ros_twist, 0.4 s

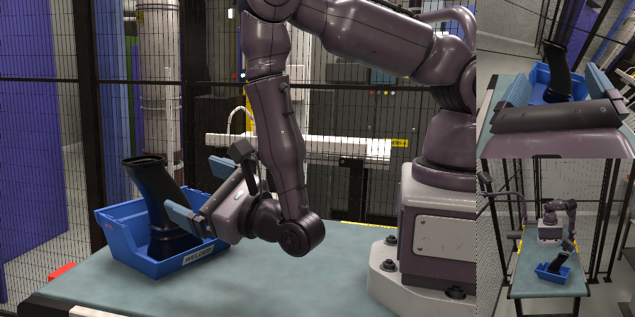R 369 96 991, 94 -30 15, -33 -81 49, 94. Camera 93 693 1186, 32 -92 -22, -94 -33 0

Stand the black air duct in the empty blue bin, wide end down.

finished: true
